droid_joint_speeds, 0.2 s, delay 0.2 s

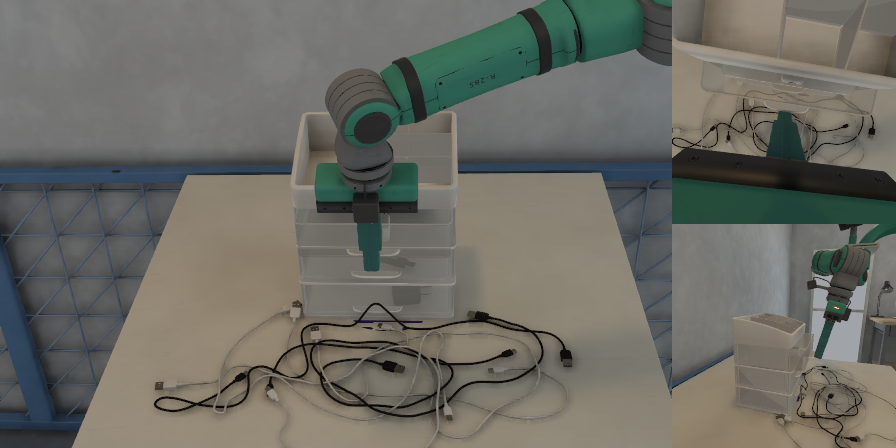R joints -57 93 -109 54 -90 82 112, 246 755 157, 24 0 -97, 0 -100 0, 0. Camera -798 679 905, 83 10 -55, 8 -100 -5

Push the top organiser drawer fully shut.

[0.03, -0.01, 0.00, -0.04, 0.00, -0.01, -0.08, 1.00]
